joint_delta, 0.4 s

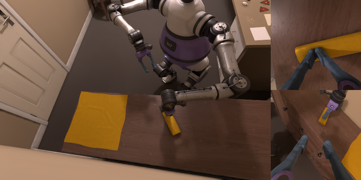R joints 95 21 -89 105 -91 39 -1, 446 121 949, 14 78 -62, 99 -9 12, 40. L joints 80 55 -77 88 84 -95 14, 532 370 826, -1 0 -100, 31 95 0, 0. Torso joints 105. Camera 754 577 1688, -17 -47 -87, -79 60 -17

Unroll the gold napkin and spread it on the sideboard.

L504498503508503492510536
